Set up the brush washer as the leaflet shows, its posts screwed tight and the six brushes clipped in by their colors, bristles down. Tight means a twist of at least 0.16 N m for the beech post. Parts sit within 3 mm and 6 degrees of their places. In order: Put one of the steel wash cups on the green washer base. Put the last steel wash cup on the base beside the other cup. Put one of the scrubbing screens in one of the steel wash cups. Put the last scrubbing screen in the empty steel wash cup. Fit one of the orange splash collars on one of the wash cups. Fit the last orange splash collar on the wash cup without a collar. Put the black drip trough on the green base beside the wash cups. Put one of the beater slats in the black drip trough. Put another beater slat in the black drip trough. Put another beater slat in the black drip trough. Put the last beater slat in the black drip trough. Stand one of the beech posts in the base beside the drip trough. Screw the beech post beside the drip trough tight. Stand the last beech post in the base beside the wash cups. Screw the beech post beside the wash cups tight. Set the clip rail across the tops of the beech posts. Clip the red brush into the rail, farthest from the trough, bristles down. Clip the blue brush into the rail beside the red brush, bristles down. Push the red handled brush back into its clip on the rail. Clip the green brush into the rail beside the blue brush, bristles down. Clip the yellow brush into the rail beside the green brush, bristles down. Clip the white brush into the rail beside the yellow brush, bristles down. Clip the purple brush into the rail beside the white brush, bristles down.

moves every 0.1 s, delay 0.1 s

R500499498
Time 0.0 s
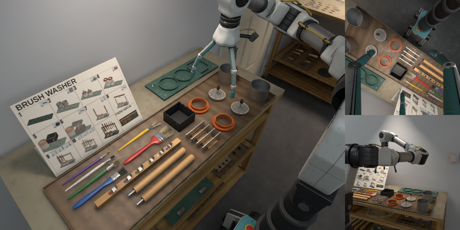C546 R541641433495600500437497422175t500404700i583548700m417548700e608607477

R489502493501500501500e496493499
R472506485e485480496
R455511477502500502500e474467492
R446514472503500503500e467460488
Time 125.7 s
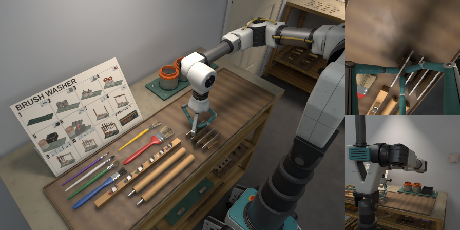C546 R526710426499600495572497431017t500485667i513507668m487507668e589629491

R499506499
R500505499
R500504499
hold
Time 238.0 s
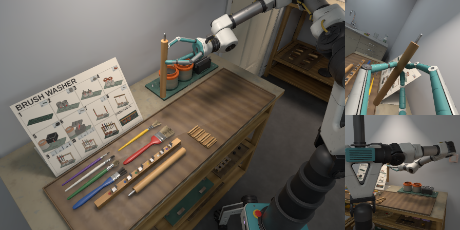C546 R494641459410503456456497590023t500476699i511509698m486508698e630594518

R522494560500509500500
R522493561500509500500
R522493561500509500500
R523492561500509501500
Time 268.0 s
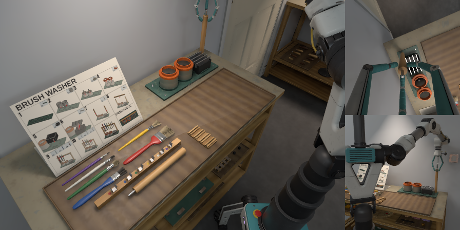C546 R540650568497600497496497400029t500479700i518511699m482511700e597551498

R502499498500458500500
R502499498500458500500
R501498498500465500500
R501498498500478500500
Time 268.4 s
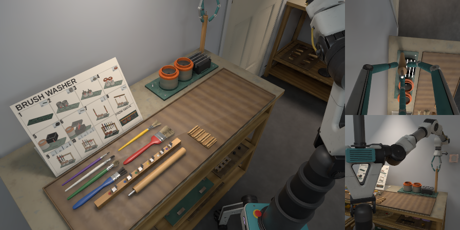C546 R541650567498600496541497409029t500479700i518511699m482511700e601553500

hold
hold
hold
hold
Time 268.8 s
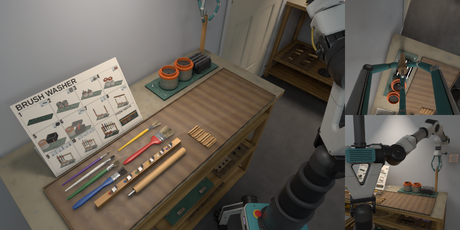C546 R541650566499600495558497419029t500479700i518511699m482511700e602554501

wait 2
Rt500505500i496497500m505497500
hold
Rt500505500m505497500
Rt500501500i499499500m502499499
Rt500505498i494496498m507496497
Rt500510497i489493496m512493495
Rt500512496i486492495m515491495
Rm514491495
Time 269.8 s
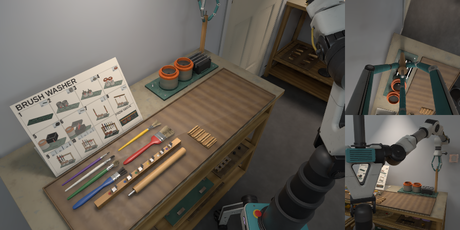C546 R541650566499600495558497419020t500484699i515508699m486508699e602554501

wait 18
R502498498500508500500
R502498498501524500500
R502498498501540500500
R502498498501550500500
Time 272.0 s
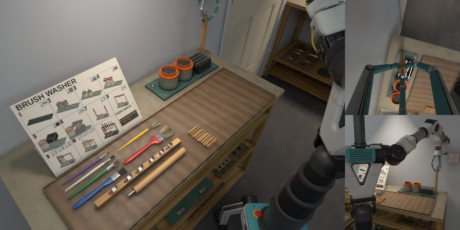C546 R541650567499600496547497412020t500484699i515508699m486509699e602554501

R502498498500553500500
R501498498500554501500
R501498498500554501500
R501498498500554500500
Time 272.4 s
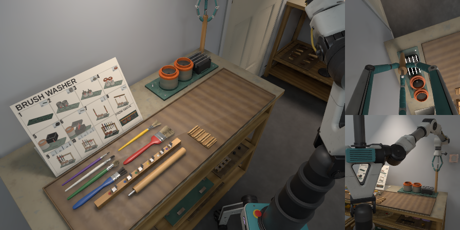C546 R540650568497600497491497400020t500484699i515508699m486509699e598552498

R502498498500554500500
R501498498500554500500
R502498498501554500500
R502498498501554500500
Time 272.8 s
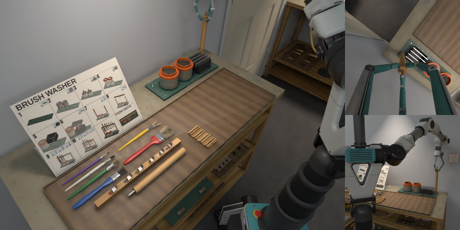C546 R541650569496600500436497423020t500484699i515508699m486509699e594550496

R501498498500554500500
R501498498500554500500
R501498498500554501500
R502498498501554500500
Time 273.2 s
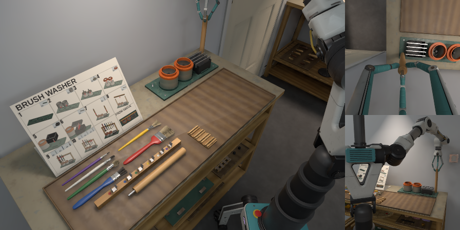C546 R542650570496600502404497472020t500484699i515508699m486509699e590549493

R502498498501554500500
R502499498500554500500
R501498498500554501500
R502498498500554501500
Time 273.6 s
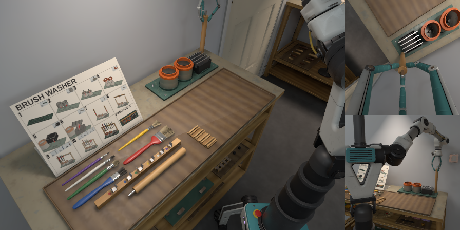C546 R543650570498600504405497531020t500484699i515508699m486509699e585549489

R501498498500554500500i486494495m513490495
R501498498500545500500
R501498498500529500500
hold
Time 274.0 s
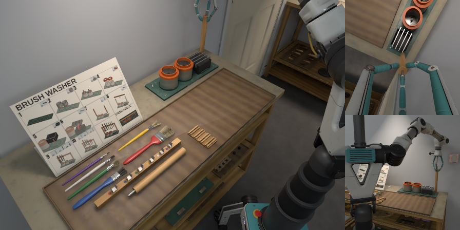C546 R544650569501600504436497577020t500484699i514509699m486508699e580550486

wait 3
Rt500508497i490495496m510493496
Rt500503499i497498499m504498499
Rt500499500i501500500m499500500
Rt500499500i501501500m499501500
Rt500498500i501501500m498501500
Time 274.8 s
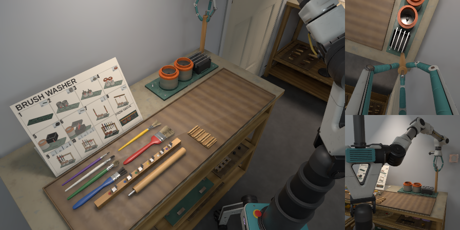C546 R544650569501600504442497581023t500482699i516509699m485509700e579550486

Rt500498500i502501500m498501500
Rt500498500i502501500
Rm498501500
R502499498t500499500
Rt500499500
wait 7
R501498498500493500500
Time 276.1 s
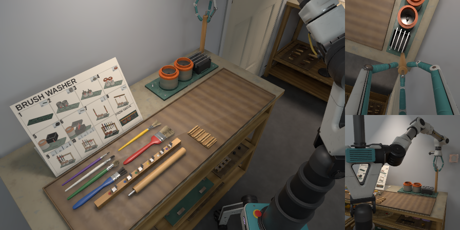C546 R544650569501600504442497581029t500479699i518511699m481511700e579550486

R501498499500481500500
R501498499500469500500
R501499499500462500500
R501499498500459500500
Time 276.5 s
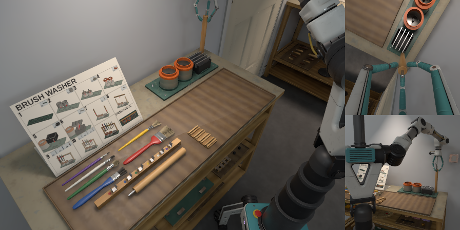C546 R544650570500600504426497567029t500479699i518511699m481511700e580550487

R501499498500458500500
R501498498500458500500
R501498498500458500500
R502498498500458500500
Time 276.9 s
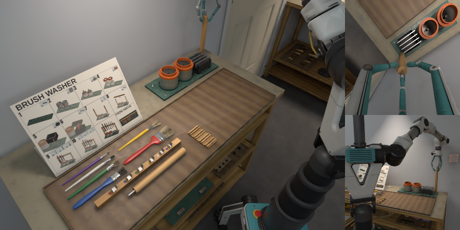C546 R543650570498600504404497527029t500479699i518511699m481511700e585549490

R501498498500458500500
R501499498500458500500
R501499499500458500500
R501498499500458500500
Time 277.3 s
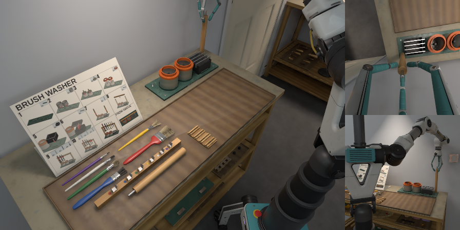C546 R542650570497600503402497481029t500479699i518511699m481511700e590549493

R502498499500459500500
R501498498500459500500
R502499497500458500500
R501498497500458500500
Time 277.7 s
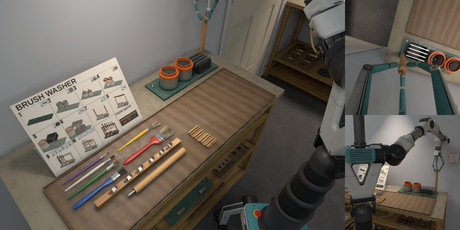C546 R541651570496600501421497439029t500479699i518511699m481511700e594551496

R502498497500458500500
R502498498500458500500
R501498498500458500500
R501499498500458500500
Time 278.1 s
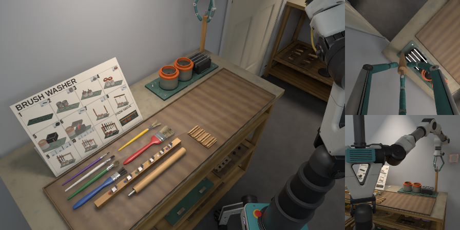C546 R541650568496600499457497410029t500479699i518511699m481511700e598552498

R501499498500459500500
R501498499500459500500
R501498499500458500500
R501498498500458500500
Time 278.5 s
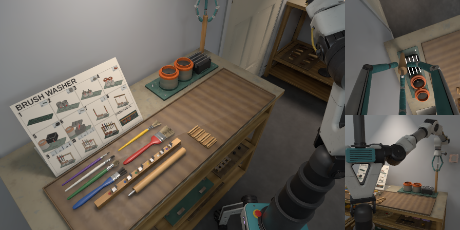C546 R540650568497600497502497400029t500479699i518511699m481511700e601553500

R502498498500458500500
R502499497500458500500
R502498498500465500500
hold
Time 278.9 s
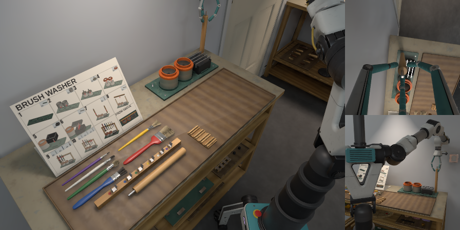C546 R541650567499600496547497412029t500479699i518511699m481511700e604555503

R502499498500490500500
hold
hold
R501498498
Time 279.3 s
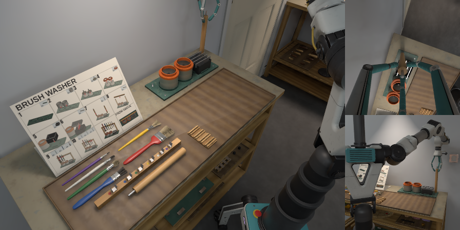C546 R541650567500600496558497419029t500479699i518511699m481511700e605556503

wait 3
Rt500504500i496497500m505497500
hold
Rt500504500i496497500m505497500
Rt500501500i499500500m501499499
Rt500504499i494497498m506496498
Rt500508497i489494496m512493495
Rt500511496i485492494m516491494
Rm515491494
